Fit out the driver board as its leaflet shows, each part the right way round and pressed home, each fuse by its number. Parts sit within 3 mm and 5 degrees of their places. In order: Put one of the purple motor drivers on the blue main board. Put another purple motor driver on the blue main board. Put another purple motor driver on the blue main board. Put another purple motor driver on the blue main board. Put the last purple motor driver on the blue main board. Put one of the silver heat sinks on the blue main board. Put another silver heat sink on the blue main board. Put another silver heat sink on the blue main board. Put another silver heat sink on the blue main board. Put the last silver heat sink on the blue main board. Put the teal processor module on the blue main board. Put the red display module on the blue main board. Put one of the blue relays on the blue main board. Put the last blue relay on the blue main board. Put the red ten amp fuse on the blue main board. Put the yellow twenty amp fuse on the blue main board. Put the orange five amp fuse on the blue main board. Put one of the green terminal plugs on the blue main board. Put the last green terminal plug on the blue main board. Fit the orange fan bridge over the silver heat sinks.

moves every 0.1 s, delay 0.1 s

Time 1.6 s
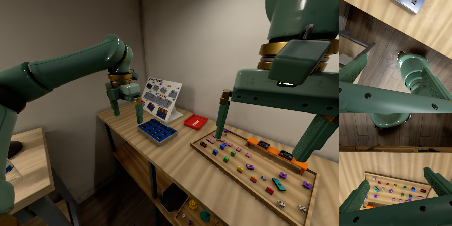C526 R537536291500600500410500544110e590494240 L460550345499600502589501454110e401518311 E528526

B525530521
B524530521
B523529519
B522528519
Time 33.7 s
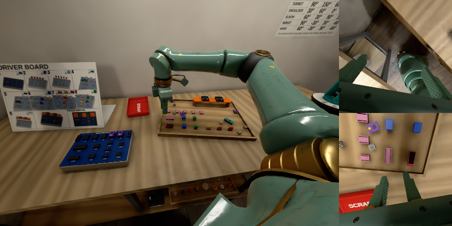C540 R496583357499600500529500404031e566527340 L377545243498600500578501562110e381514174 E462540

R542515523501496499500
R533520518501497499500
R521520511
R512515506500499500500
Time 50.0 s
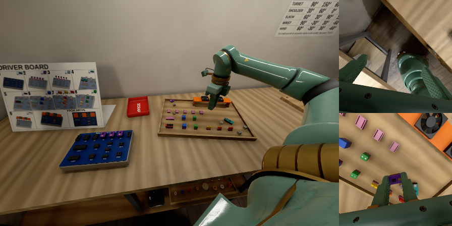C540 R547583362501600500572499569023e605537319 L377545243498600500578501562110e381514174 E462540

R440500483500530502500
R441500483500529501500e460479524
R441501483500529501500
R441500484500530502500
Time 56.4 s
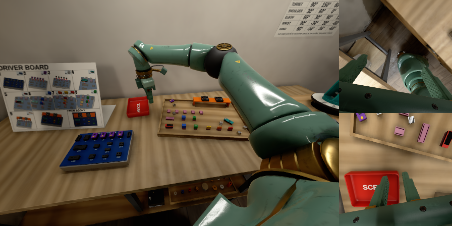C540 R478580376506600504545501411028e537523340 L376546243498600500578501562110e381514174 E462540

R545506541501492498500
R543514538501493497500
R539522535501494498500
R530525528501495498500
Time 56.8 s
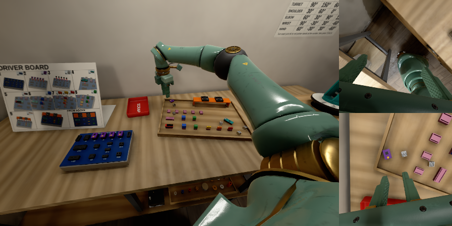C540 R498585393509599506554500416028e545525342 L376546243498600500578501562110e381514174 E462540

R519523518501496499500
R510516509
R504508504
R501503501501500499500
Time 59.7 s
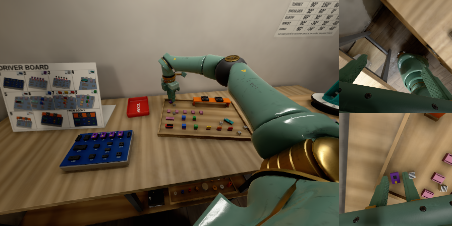C540 R503595397510599507558500419028e548531343 L376546243498600500578501562110e381514174 E462540

R498498498
hold
R500500499500501501500
hold
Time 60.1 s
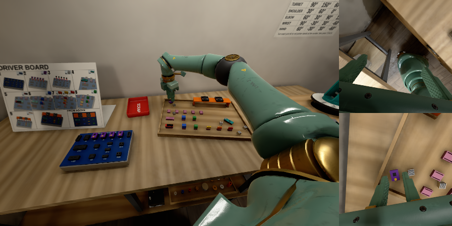C540 R502594397510599507558500418028e548531342 L376546243498600500578501562110e381514174 E462540

R500500500500500500500
hold
hold
R500497499500500500497
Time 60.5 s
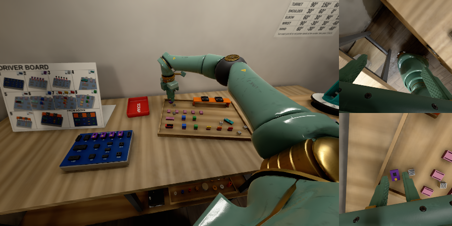C540 R502594397510599507558500418028e548531342 L376546243498600500578501562110e381514174 E462540

R500496499499500501500
R500495500498500503500
R500496500497501505500
R499500500496501506500
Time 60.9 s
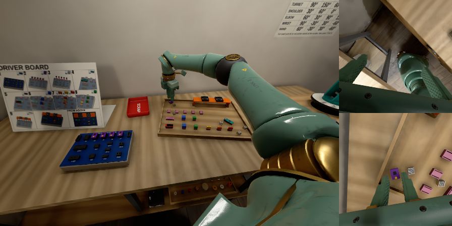C540 R502593397507600505558500418025e548530342 L376546243498600500578501562110e381514174 E462540

R500505500496500506500
R500505500498500504500
hold
R500501499
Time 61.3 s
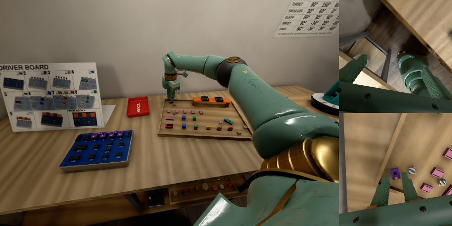C540 R502594397500600501557501418025e549532343 L376546243498600500578501562110e381514174 E462540

hold
hold
hold
R501501500
R501505500
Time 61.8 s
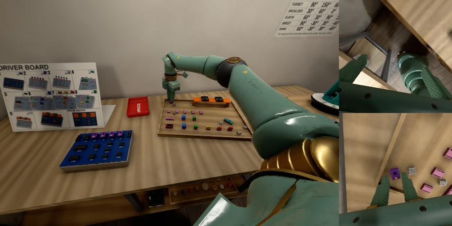C540 R502595397500600501557501418025e549532343 L376546243498600500578501562110e381514174 E462540

R500508500499500500500
R500509500
R500506499
R501503499
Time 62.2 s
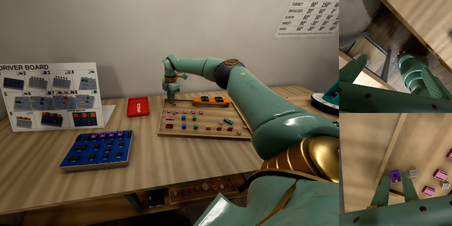C540 R502598397500600500557500418025e548534343 L376546243498600500578501562110e381514174 E462540

hold
hold
R500499500500500500475
hold
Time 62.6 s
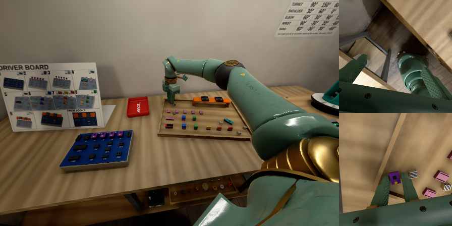C540 R502599397500600500557500418025e549535343 L376546243498600500578501562110e381514174 E462540

hold
hold
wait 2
R500497500
R501493500
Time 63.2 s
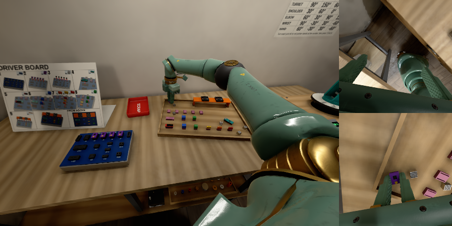C540 R502599397500600500557500418017e548535343 L376546243498600500578501562110e381514174 E462540

R501486500
R500482499
R500485499
R500491499
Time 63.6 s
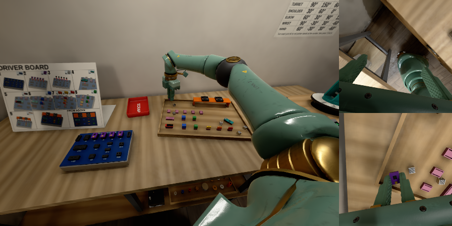C540 R502593397500600500557500418017e549532343 L376546243498600500578501562110e381514174 E462540

R501496500
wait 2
R500499499
hold
R500496500
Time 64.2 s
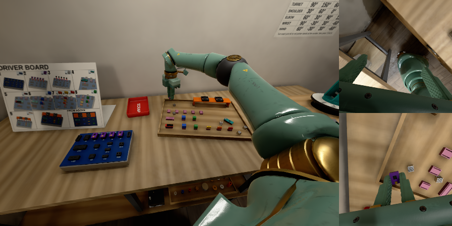C540 R502591397500600500557500418017e549531342 L376546243498600500578501562110e381514174 E462540

R499492499
R495484495500498500500
R489479489500495500500
R478484480500491500500
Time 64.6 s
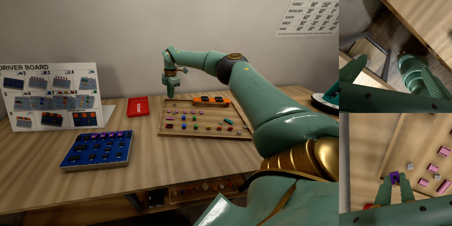C540 R501588396500600500558500418017e548529342 L376546243498600500578501562110e381514174 E462540

R467493471500488500500
R458497465500485500500
R453499461500483500500
R452499459499483501500
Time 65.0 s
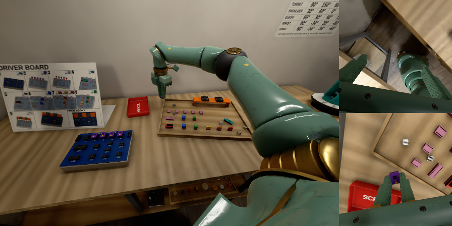C540 R487583385500600501571500430017e545526342 L376546243498600500578501562110e381514174 E462540

R452500458499483501500
R452500459500482500500
R452500459500482500500
R451500459500482501500
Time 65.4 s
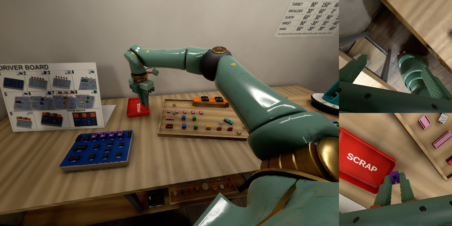C540 R466584367500600500587500451017e532525340 L376546243498600500578501562110e381514174 E462540

R452500460500482501500
R452499459500483501500
R451498457500483500500
R451499457500482500500
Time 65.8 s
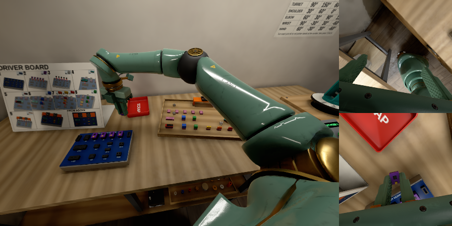C540 R444584350500600500597500477017e514525333 L376546243498600500578501562110e381514174 E462540

R453500459500482501500
R457503463500484501500
R463506468500487501500
R474510478500491501500
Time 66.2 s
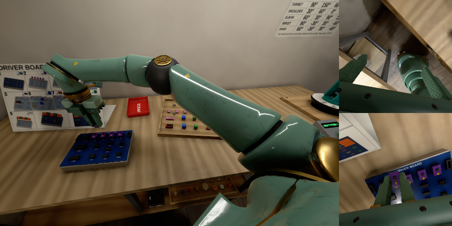C540 R423584332500600500600500503017e494527319 L376546243498600500578501562110e381514174 E462540

R484511487500494501500
R493509495
R498504499
hold
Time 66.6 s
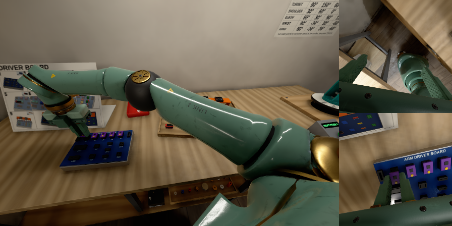C540 R415589325500600499599500513017e486531310 L376546243498600500578501562110e381514174 E462540

R501500500
hold
hold
R501500500
R501501500
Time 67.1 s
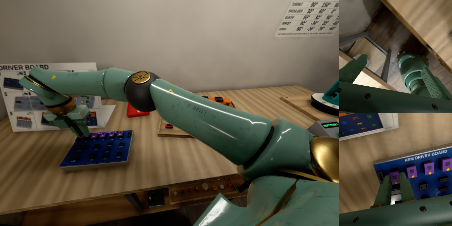C540 R415589325500600499599501513017e486531310 L376546243498600500578501562110e381514174 E462540

R501503500
R501504500
R501505500
R501505499
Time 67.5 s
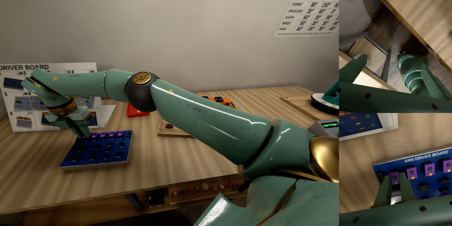C540 R415590325499600499599501513017e486532310 L376546243498600500578501562110e381514174 E462540

R501504499
R501504499
hold
hold
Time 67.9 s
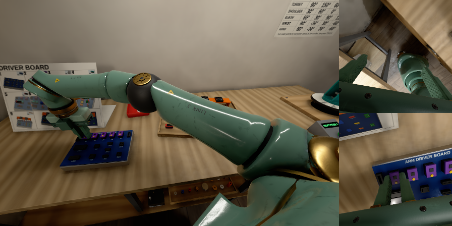C540 R415592325499600500599501513017e486532311 L376546243498600500578501562110e381514174 E462540

R501502499
R501500499
R501499499
hold
hold
R501500499
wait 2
R501500499500500500514
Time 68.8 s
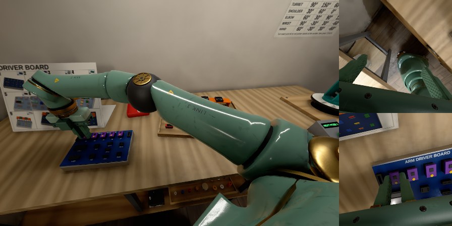C540 R415591325499600500599501513017e486532311 L376546243498600500578501562110e381514174 E462540

R501500499500500500507
hold
hold
R501497500
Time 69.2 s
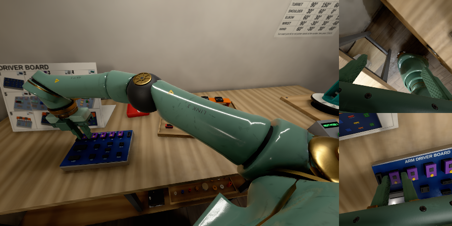C540 R415592325499600500599501513024e486532311 L376546243498600500578501562110e381514174 E462540

R501493500
R504485502500499500500
R509476506500498500500
R518475514500497500500
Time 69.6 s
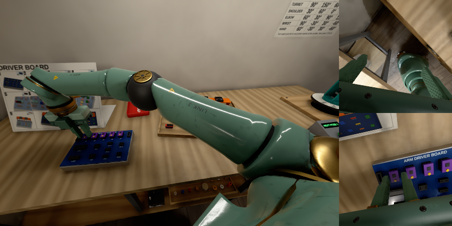C540 R416589325500600500599500514024e487530311 L376546243498600500578501562110e381514174 E462540

R530483522500496500500
R541491529500495500503
R548496534500493500500
R551499536500492499500
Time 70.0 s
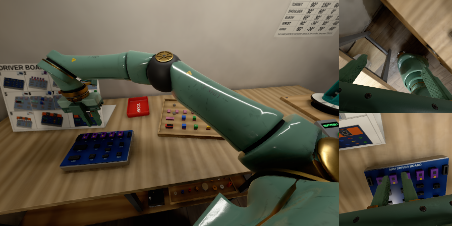C540 R427581334499600500598501519025e500523323 L376546243498600500578501562110e381514174 E462540

R552500537499493499496
R553500538499493499500
R554500538500492499500
R553499537500492500500
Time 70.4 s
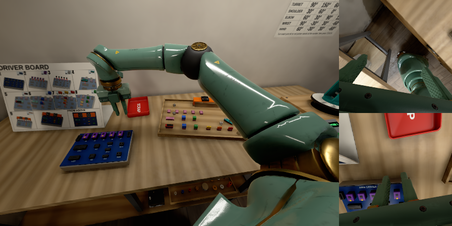C540 R450581350499600500595501530023e521521336 L376546243498600500578501562110e381514174 E462540

R553499537500492500500
R553499537500492499500
R551499536500493499500
R552503536500493499500
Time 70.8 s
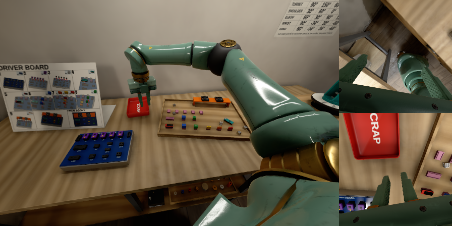C540 R472580367499600500591501542023e541521340 L376546243498600500578501562110e381514174 E462540

R552508535500493499500
R548515534501493500500
R543523531501494500500
R535526524500495500500
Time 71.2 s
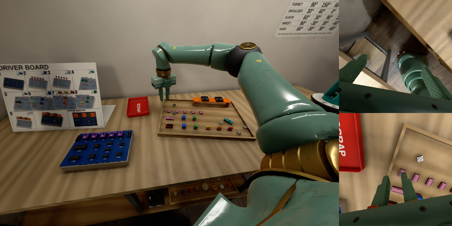C540 R494584382499600500586501552023e555523341 L376546243498600500578501562110e381514174 E462540

R523523516500497499500
R513516508501498499500
R505509503
R501504501
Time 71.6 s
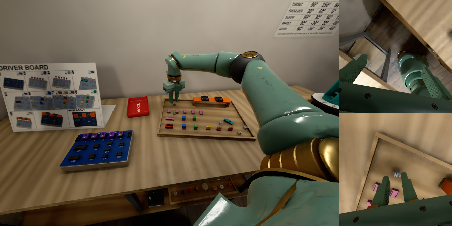C540 R505594390500600500582500557023e560529341 L376546243498600500578501562110e381514174 E462540

R500501500
hold
hold
R501502499500501500500
